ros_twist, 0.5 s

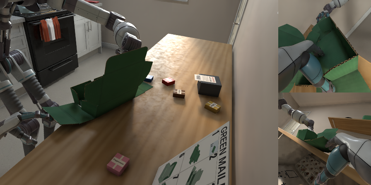R 510 -345 826, 62 56 -55, 41 37 83, 119, tips 21 -14 152, 30 130 153, 5 130 155. L 697 10 872, 20 -6 -98, 19 98 -2, 115, tips 23 10 151, 29 -122 155, 6 -130 154. Base. Camera 1086 -780 1416, -29 80 -52, 92 38 7

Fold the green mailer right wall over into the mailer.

right_twist: {linear: {x: 0.003, y: 0.004, z: 0.020}, angular: {x: -0.01, y: 0.00, z: 0.02}}
right_gripper: {position: 0.119}
right_thumb: {thumb_x: 0.000, thumb_y: 0.000, thumb_z: 0.000}
right_index: {index_x: 0.000, index_y: 0.000, index_z: 0.000}
right_middle: {middle_x: 0.002, middle_y: -0.001, middle_z: -0.002}
left_twist: {linear: {x: 0.000, y: 0.000, z: 0.000}, angular: {x: 0.00, y: 0.00, z: 0.00}}
left_gripper: {position: 0.101}
left_thumb: {thumb_x: 0.000, thumb_y: 0.000, thumb_z: 0.000}
left_index: {index_x: -0.001, index_y: 0.006, index_z: 0.001}
left_middle: {middle_x: 0.000, middle_y: 0.000, middle_z: 0.000}
cmd_vel: {linear: {x: 0.000, y: 0.000}, angular: {z: 0.000}}
